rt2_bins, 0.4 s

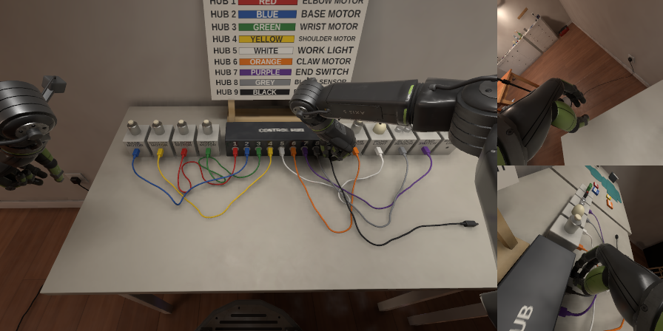R 535 -234 44, 4 0 -100, -10 -100 0, 5, tips 14 35 124, 25 56 125, 3 54 125, -10 43 56, -22 41 51. L 384 427 144, 4 0 -100, 0 -100 0, 23, tips 15 -28 124, 24 -66 125, 6 -66 125, -10 -40 66, -21 -39 60. Base. Head 0 52. Camera 98 1 551, 62 0 -79, 0 -100 0

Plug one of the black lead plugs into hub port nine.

0 130 129 128 128 128 128 255 128 128 128 128 128 128 128 128 128 128 128 128 128 128 128 128 128 128 128 128 128 194 128 128 128 128 128 128 128 128 128 128 128 128 128 128 128 128 128 128 128 128
